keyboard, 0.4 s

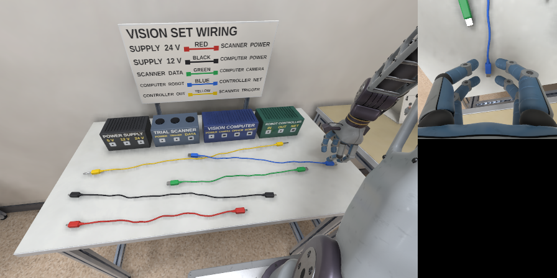R 470 487 438, 0 100 0, 8 0 100, 29, tips 18 -23 146, 18 22 147, -18 22 147, -18 -23 146. Base. Head -7 43. Camera 1392, 0 68 73, 100 0 0

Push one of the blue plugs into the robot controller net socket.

> f41 w1 x16 thumb 0 6 -1 index 0 -10 -3 middle 0 -10 -3 ring 0 9 -2
